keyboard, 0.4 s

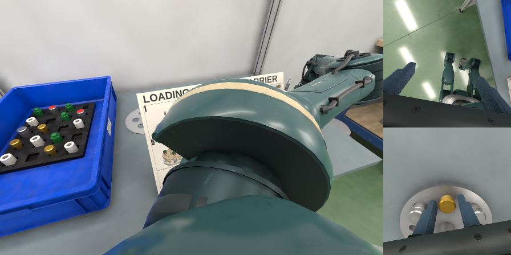R 438 433 569, -1 100 0, -59 0 -81, 38. L -376 68 -194, 0 100 0, 31 0 95, 110. Base. Head -72 42. Camera 475, 0 67 74, 100 0 0

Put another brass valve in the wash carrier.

R> a3 r65 q1
